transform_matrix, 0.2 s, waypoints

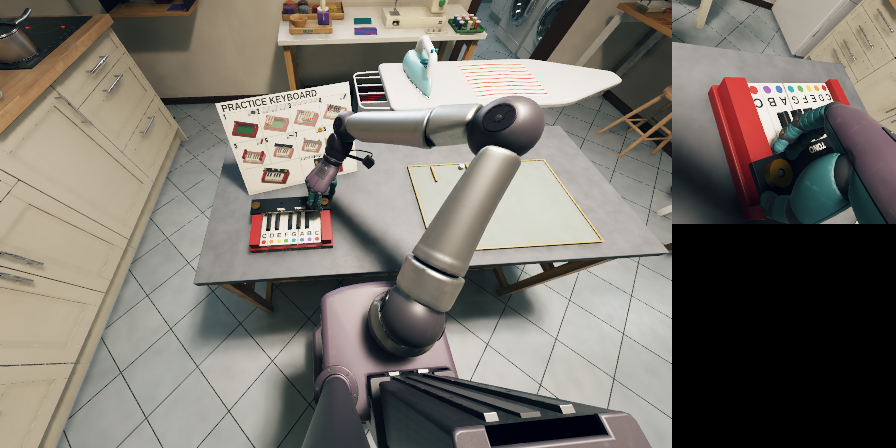R 434 153 75, 0 1 -100, -69 73 1, 41, tips 15 19 124, 24 74 125, 6 75 126, -10 40 66, -22 39 60. Base. Head -4 60. Camera 9 148 667, 50 -4 -87, -8 -100 0
matrix: -0.728 -0.685 -0.002 0.434 -0.685 0.728 0.014 0.153 -0.008 0.011 -1.000 0.075; gripper: 0.041; thumb: 0.015 0.019 0.124; index: 0.024 0.074 0.125; middle: 0.006 0.075 0.126; ring: -0.010 0.040 0.066; little: -0.022 0.039 0.060
base: 0.000 0.000 0.000
head: -0.077 1.048

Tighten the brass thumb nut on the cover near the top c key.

matrix: -0.221 -0.975 -0.011 0.434 -0.975 0.220 0.009 0.153 -0.007 0.012 -1.000 0.075; gripper: 0.015; thumb: 0.015 0.031 0.124; index: 0.023 0.060 0.125; middle: 0.006 0.061 0.125; ring: -0.010 0.040 0.065; little: -0.021 0.039 0.059
base: 0.000 0.000 0.001
